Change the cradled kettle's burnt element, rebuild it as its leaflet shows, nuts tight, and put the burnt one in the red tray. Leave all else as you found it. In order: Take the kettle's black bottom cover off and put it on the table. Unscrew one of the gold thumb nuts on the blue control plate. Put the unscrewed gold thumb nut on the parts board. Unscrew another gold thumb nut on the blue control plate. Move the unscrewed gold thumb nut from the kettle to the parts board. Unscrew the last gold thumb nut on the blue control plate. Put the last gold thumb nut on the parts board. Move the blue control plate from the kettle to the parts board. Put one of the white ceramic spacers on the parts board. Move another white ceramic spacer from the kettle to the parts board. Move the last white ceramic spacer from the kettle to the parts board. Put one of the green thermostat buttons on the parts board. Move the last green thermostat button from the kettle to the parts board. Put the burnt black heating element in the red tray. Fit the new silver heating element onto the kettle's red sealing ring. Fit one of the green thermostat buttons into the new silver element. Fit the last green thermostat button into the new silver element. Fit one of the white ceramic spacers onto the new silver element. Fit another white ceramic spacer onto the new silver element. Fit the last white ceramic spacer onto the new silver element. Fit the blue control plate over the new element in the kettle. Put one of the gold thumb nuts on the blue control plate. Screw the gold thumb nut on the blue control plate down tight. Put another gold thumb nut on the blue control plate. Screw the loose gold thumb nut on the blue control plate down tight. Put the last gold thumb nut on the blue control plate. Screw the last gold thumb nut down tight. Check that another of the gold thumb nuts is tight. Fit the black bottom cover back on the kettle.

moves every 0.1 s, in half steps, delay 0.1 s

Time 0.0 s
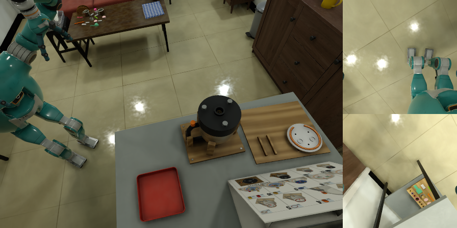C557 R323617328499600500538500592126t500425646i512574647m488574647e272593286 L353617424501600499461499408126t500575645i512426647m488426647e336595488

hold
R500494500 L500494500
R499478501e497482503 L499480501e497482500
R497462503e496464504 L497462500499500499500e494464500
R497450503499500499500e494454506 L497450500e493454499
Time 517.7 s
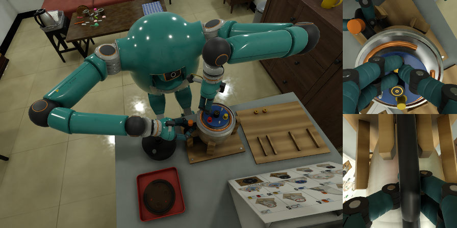C557 R501663331582554516481500598000t500506641i512506644m488504643e380614329 L517637342497600495548505587000t500507645i512493646m488489646e586595371

Lt500509501i500492501m500496501
Lt500517500i500483500m500488500
Lt500516500i500484500
hold
hold
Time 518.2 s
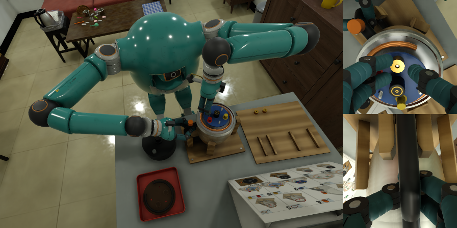C557 R501663331582554516481500598000t500506641i512506644m488504643e380614329 L517637342497600495548505587025t500522646i512480647m488480646e586595371

hold
L497498500500492500500t500495500i500505500m500504500
L496490496500454500500
L496482493500420497500t500495500i500505500m500505500
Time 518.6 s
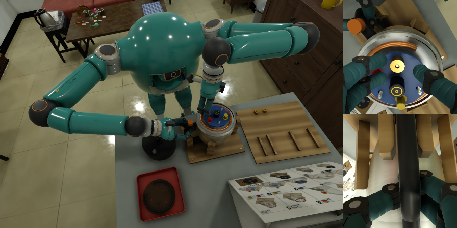C557 R501663331582554516481500598000t500506641i512506644m488504643e380614329 L517636342497600495543505590025t500522646i512479647m488479646e586594371

L496488496500438497500t500496499i500503499m500503499e490478501
Lt500487495i500510497m500510497
Lt500496498i500503499m500503499
Lt500491497i500508498m500507498
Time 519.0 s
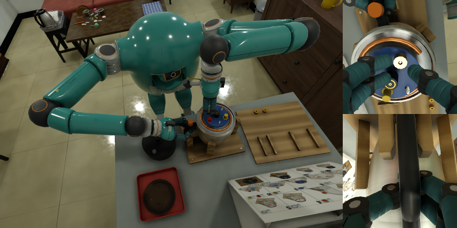C557 R501663331582554516481500598000t500506641i512506644m488504643e380614329 L516634341500600495509505599009t500512643i512487645m488486645e584591371

Rt500524480i500479488m500477486 L500498500500496500500t500511503i500492502m500492502
R492502497t500520485i500483491m500481489 L521494507500468500500t500515503i500487502m500488502
R493504499t500515490i500487494m500485492 L549490516501440501500
R496504499t500511494i500491496m500489495 L582492529503428500500
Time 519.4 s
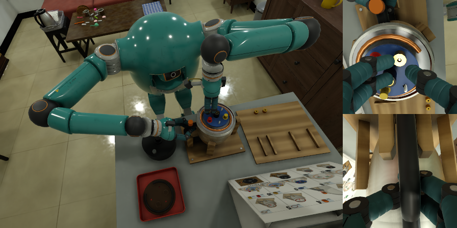C557 R501664331582554516481500598000t500506641i512506644m488504643e380614329 L518634342500600495499505600019t500518645i512483646m488482646e586591373

R499506499t500509495i500493497m500490496 L604498538503428500500i500497500e567500594
Rt500508496i500494497m500491496 L616500541501426499500e568504610
R497504500t500507496i500494497 L617498542501426499500e560510615
Rt500506497i500494498m500491496 L617500542503426500500
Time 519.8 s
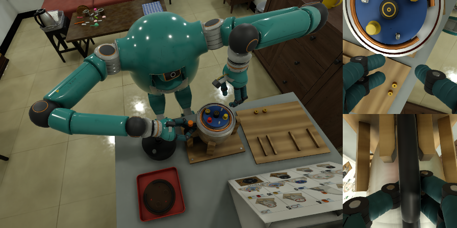C557 R501664331582554516481500598000t500505642i512507645m488505644e380614329 L540633349502600497447504585033t500526646i512475647m488476647e599591392

Ri500495498m500492496 L618500541501428501500
R497500500 L618500541500428500500
R496500499t500505498m500492497 L617504542501426499500t500495500i500505500m500504500
R494500500 L611522539503426500500m500505500
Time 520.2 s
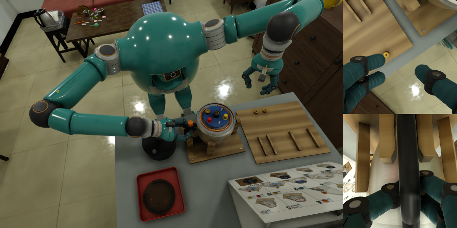C557 R500665331582554516481500598000t500505642i512508645m488505645e380615329 L569633360501600498407502537034t500526646i512475647m488475647e608597423

R494500500 L603544536500426500500t500494500i500506500m500505500
L578576528500428500500t500495500i500505500m500505500
L552602519500428500500t500496499i500503499m500502499
R496500499 L528618512500434500500t500498500i500502500m500503500e497510534
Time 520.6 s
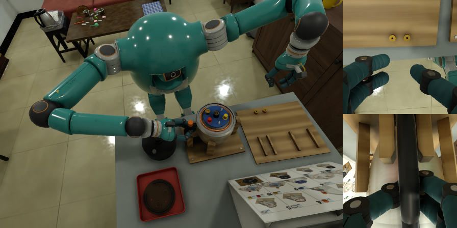C557 R500665331582554516481500598000t500504643i512508646m488505645e380615329 L589646367500600500402500482020t500519646i512482647m488481647e608600439

L511622506499444499500
L501616501499468499500
L499608501
L497582500
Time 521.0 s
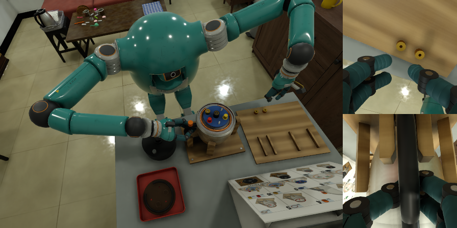C557 R500665331582554516481500598000t500504643i512508646m488505645e380615329 L592672368500600500413500450018t500518646i512483647m488483647e608601439

L499558499
L500530500
hold
hold
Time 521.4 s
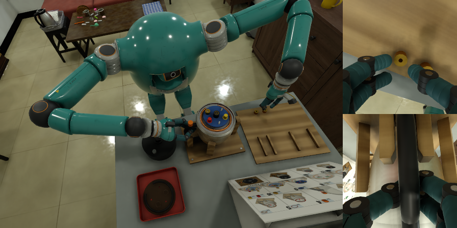C557 R500665331582554516481500598000t500504643i512508646m488505645e380615329 L592683368500600500413500451018t500518646i512483647m488483647e608601437

hold
L499498499500498500500
hold
L497506497
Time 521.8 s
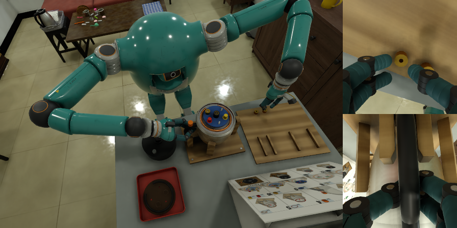C557 R500665331582554516481500598000t500504643i512508646m488505645e380615329 L592683368500600500413500450018t500518646i512483647m488483647e608601437

R493500499 L494520494
L494532494
R493500499 L497534497
L497526500
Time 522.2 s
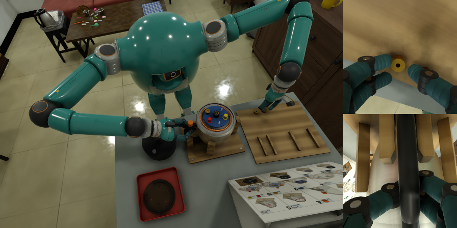C557 R500665331582554516481500598000t500504643i512508646m488505645e380615329 L591687367500600500413500450018t500518646i512483647m488483647e609602435

hold
L499502499
hold
R493500499 Lt500495500i500506500m500505500
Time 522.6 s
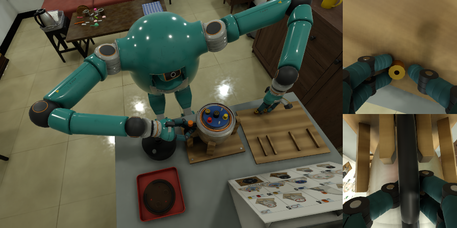C557 R500665331582554516481500598000t500504643i512508646m488505645e380615329 L591690367500600500413500450017t500518646i512483647m488483647e609602433

L499500501
L499498501t500495500i500506500m500505500
L499494501t500498499i500501499m500501499
L499490499t500494497i500504498m500504498
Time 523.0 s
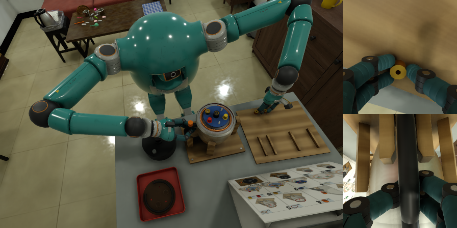C557 R500665331582554516481500598000t500504643i512508646m488505645e380615329 L591690367500600500413500450012t500515646i512487647m488486647e609602433

L499484499t500490496i500507497m500507497
L500478500t500489496i500509497m500509497
L500474500t500490496
L497478500t500490496
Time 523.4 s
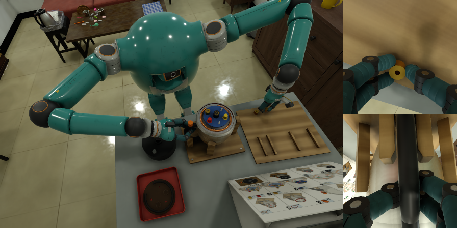C557 R500665331582554516481500598000t500504643i512508646m488505645e380615329 L591687367500600500413500450009t500513645i512487647m488487646e609602435

L497490500i500508497
hold
hold
hold
L499472499
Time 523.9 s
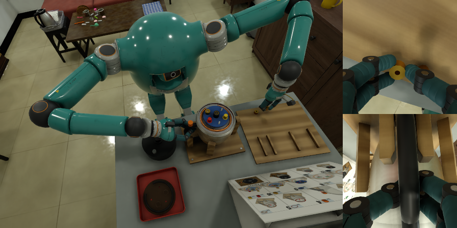C557 R500665331582554516481500598000t500504643i512508646m488505645e380615329 L591684367500600500413500450009t500513645i512488647m488487647e609601436

L499438499
L499404499e496498524
L499384499500494500500e497502520
L497374497500468500500e499502507
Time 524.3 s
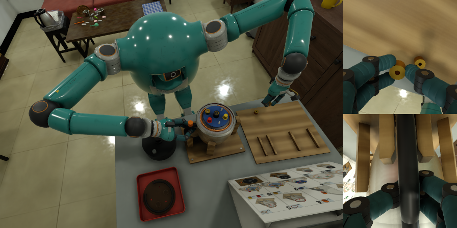C557 R500665331583554516481500598000t500504643i512508646m488505645e380615329 L591669367500600499414500450009t500513645i512488647m488487646e608601440

L490374496501440499500
L472378488501422499500
L451388478501414499500
L425416470501414501500
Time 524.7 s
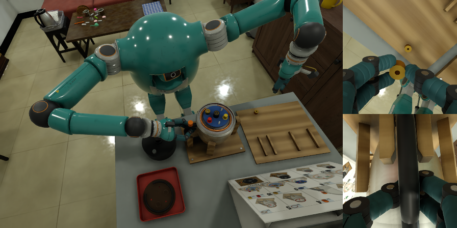C557 R500665331582554516481500598000t500504643i512508646m488505645e380615329 L587642366500600499445499417009t500513645i512488647m488487646e608599434

L404448462500416500500
L392476458501418499500e493480398
L386492455501416499500e483476394
L382500454500414500500e471474391
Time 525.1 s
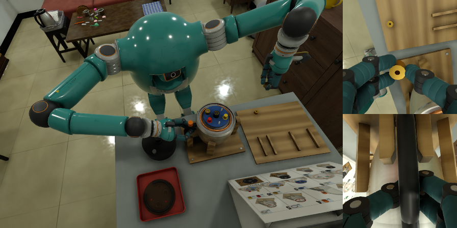C557 R500665331582554516481500598000t500504643i512508646m488505645e380615329 L569632359500600500497500400009t500513645i512488647m488487646e608597418

L379500454500412500500e461476389
L383500455499412501500e452474396
L389502458500410500500e444472406
L413506465500418500500
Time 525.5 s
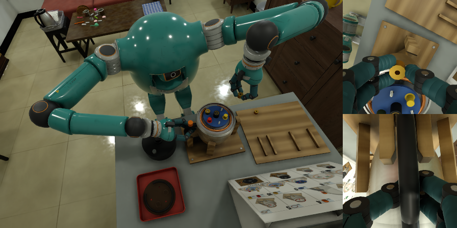C557 R500665331582554516481500598000t500504643i512509646m488505645e380615329 L544632348501600500558500418009t500513645i512488647m488487646e600591394

L438512477499430501500
L469510488499454501500
L490504496
hold
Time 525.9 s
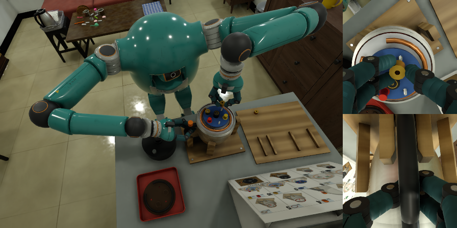C557 R500665331582554516481500598000t500504643i512509646m488505645e380615329 L529634343500600501590500457009t500513645i512488647m488487646e591587382

hold
L499500501
hold
L500502500
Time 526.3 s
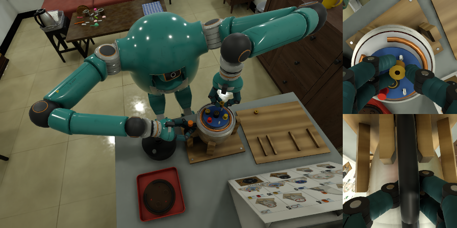C557 R500665331582554516481500598000t500504643i512509646m488505645e380615329 L529634343500600500590500457009t500513645i512488647m488487646e592587382

L504510499499500499500
L506518500
L503518500
L500514500
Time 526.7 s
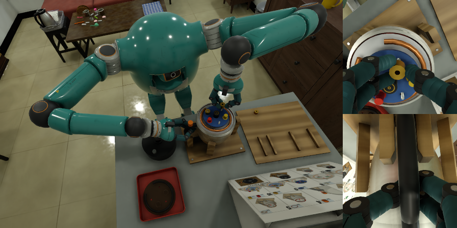C557 R500665331582554516481500598000t500504643i512509646m488505645e380615329 L530636343500600500590500457009t500513645i512488647m488487646e592588383

L500510500
L500508500
L499506499
L499506499
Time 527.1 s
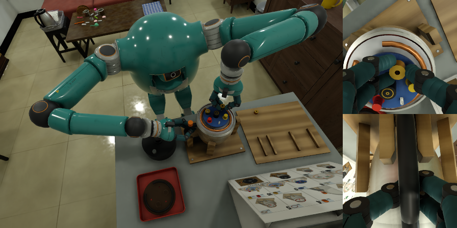C557 R500665331582554516481500598000t500504643i512509646m488505645e380615329 L531639343500600500590499457009t500513645i512488647m488487646e593589383

L497506500
L499506501
L499506501
L499506499
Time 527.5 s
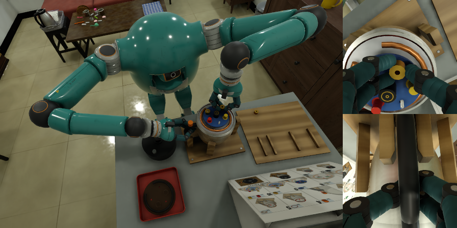C557 R500665331582554516481500598000t500504643i512509646m488505645e380615329 L531640343500600500590499457009t500513645i512488647m488487646e593590383

L499504499
hold
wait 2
L499502501500504500500
L497502500500524500500
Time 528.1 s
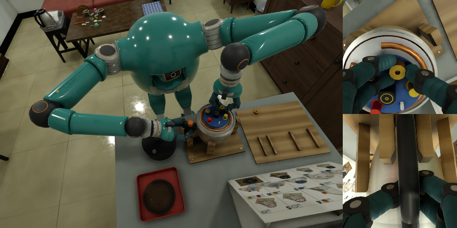C557 R500665331582554516481500598000t500504643i512509646m488505645e380615329 L531641343500600500590500457009t500513645i512488647m488487646e593590383

L499502499501548501500
L499502499501558501500
L499502499500556500500e501502499
Rt500506497i500495498 L497502500500536500500
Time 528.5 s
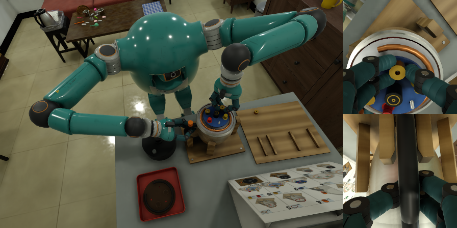C557 R500665331582554516481500598000t500504643i512509646m488505645e380615329 L531641343499600500571500429009t500513645i512488647m488488646e594592382

Lt500492497i500506498m500506498
R493500499i500494497 L500502500500502500500t500497499i500502499m500502499
Rt500505497 Lt500501500i500499500m500499500
Rt500506497i500494498 Lt500502500i500498500m500498500
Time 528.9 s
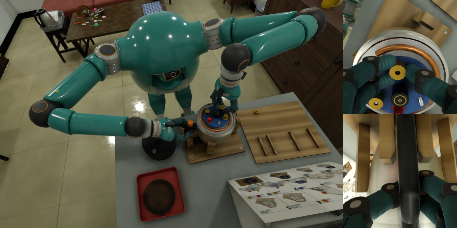C557 R500665331583554516481500598000t500504643i512509646m488505645e380615329 L531641343499600500562500422010t500514646i512487647m488487646e594592382

Lt500502500i500498500m500498500
Ri500495498
Rt500505497i500493497 Li500499500
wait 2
Rt500506497i500494498
L497498500
Ri500495498 L497494500
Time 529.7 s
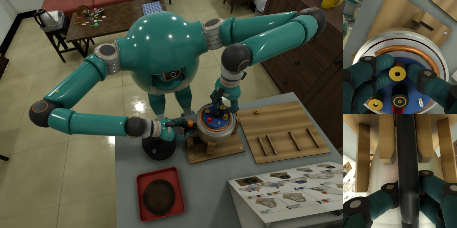C557 R500665331582554516481500598000t500504643i512509646m488505645e380615329 L531641343499600500563500422014t500516646i512485647m488484647e594592382

Ri500493497 L497488500
L499482499
L499480499500496500500t500496500i500504500m500504500
Ri500494497 L499484501500470500500t500495500i500505500m500505500
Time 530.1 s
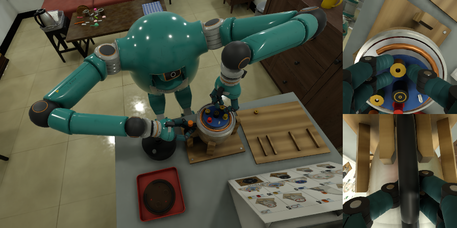C557 R500665331582554516481500598000t500504643i512509647m488505645e380615329 L531638342499600500563500422014t500516646i512485647m488485647e593590382

Rm500491496 L499490501500442497500t500495500i500505500
Rt500506496 L499492499500430497500t500495500i500505500m500505500
Rt500506497i500493497m500492497 L499492499500428500500t500495500i500505500m500505500
Ri500494497m500491496 L497490500500426500500t500495500i500505500m500505500e497484508
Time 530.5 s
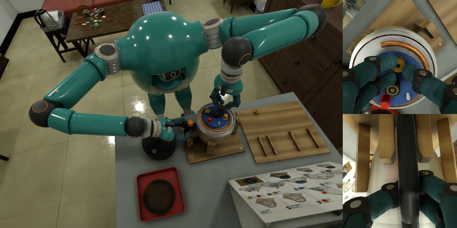C557 R500665331582554516481500598000t500504643i512509646m488505645e380615329 L531636343500600500586500449004t500511646i512490647m488489647e593589383

Ri500495498 L499492501500426500500t500498500i500502500m500503500e496482510
Ri500493497m500492496 L497496500500428500500t500496498i500504498m500503498
Ri500495498m500491496 L497500500500430500500t500492496i500507497m500506497
Rt500506496 L497502500499448499500t500489495i500509496m500508496
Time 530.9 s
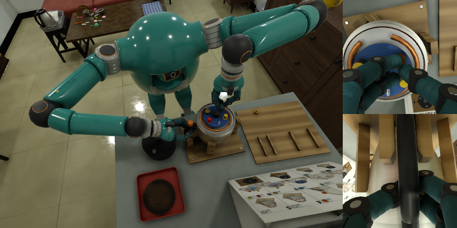C557 R500665331582554516481500598000t500504643i512509646m488505645e380615329 L530635343500600500600500508000t500506645i512495646m488495646e592586384

Rt500506497i500493497m500492496 L497500500499468499500t500491496m500507498
Ri500495498m500491496 L499500501500476500500m500506498
L499502501500478500500e497486508
Rt500506496 L497502500501480499500e487460518
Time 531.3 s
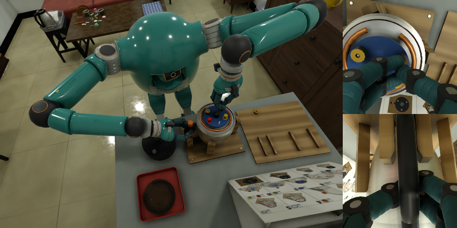C557 R500665331582554516481500598000t500504643i512509647m488505645e380615329 L530635343500600499595500531000t500503644i512497645m488496645e592585385

Rt500506497i500493497 L496502501501480499500e477436531
Rm500492496 L497500500500482500500e478442532
Ri500495498m500491496 L500498500
Rt500507496
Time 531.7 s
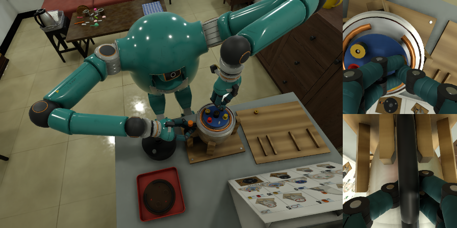C557 R500665331582554516481500598000t500504643i512509647m488505645e380615329 L530635343500600500589500545000t500503644i512497645m488496645e588574390

L501500499500500500500
Rt500506496i500493496m500492496
Ri500495497m500491495 L499504499
Ri500495498 L499510496
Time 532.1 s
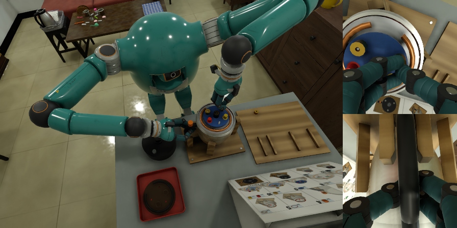C557 R500665331582554516481500598000t500504643i512509647m488505645e380615329 L530635343500600500589500546000t500503644i512497645m488496645e588574390

L499516493
Rt500506497i500493497m500492497 L499516496
L499514499500526500500e503504497
L500514500500574503500e506510497
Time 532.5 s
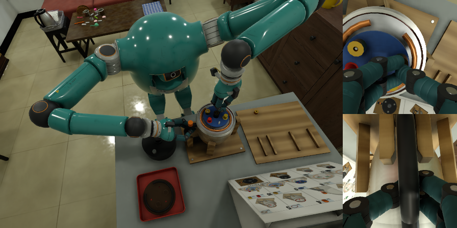C557 R500665331582554516481500598000t500504643i512509646m488505645e380615329 L530638342500600500589500546000t500503644i512497645m488496645e588575389

Rt500507496i500495498m500491496 L500516500501606501500
L500516500500618500500
Ri500496498 L500516500500620500500
L503516500501620499500e507518490
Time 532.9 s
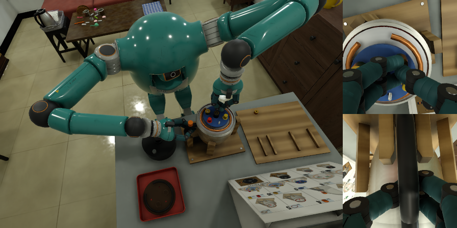C557 R500665331583554516481500598000t500504643i512509646m488505645e380615329 L530638342499600499598500479000t500503643i512496645m488496645e589577388

L504516499501620499500e506516492
L504516499501620499500e507520490
L506516497501620501500e509522492
L506516497501620501500t500496498i500506498m500505498e507520493
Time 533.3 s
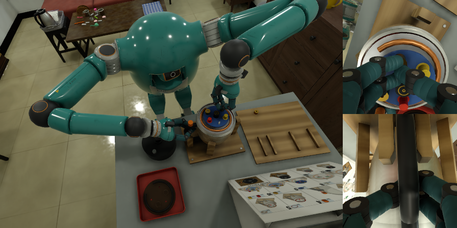C557 R500665331583554516481500598000t500504643i512509646m488505645e380615329 L529638342500600500545500411000t500502643i512495645m488496646e590580386

L507516496500620500500t500499500i500503500m500502499e507520493
L507514496499618499500e509522492
Ri500496499 L506514494500620500500e507520490
L504516496501620499500t500498499i500504499e506518492
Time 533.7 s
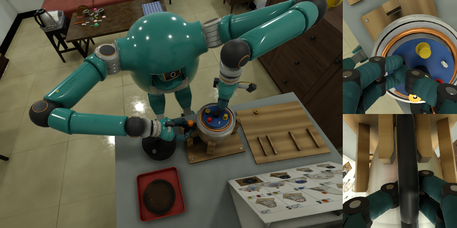C557 R500665331582554516481500598000t500504643i512509646m488505645e380615329 L530638343499600500450500414000t500502643i512495645m488495646e592585385

Rt500508496 L506516494500618500500t500497499i500505499m500504498e504522490
L504516493500620500500i500506499m500505498e507520493
Rt500508495 L506514492500620500500t500495498e507520493
L504514490500620500500i500507499m500506498e504520490
